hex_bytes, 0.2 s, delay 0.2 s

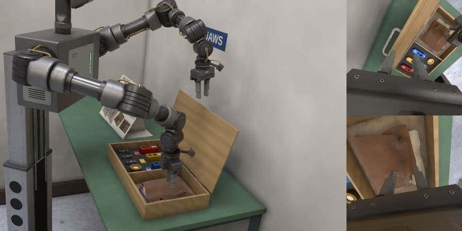R 82 780 1279, 9 99 5, 42 0 -91, 40. L 185 458 1512, 13 99 -1, -71 9 -70, 40. Base. Camera 880, 4 35 93, 99 -12 0

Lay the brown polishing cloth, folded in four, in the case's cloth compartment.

80880280B800800800A227DB73E8128087C4935A20800800800
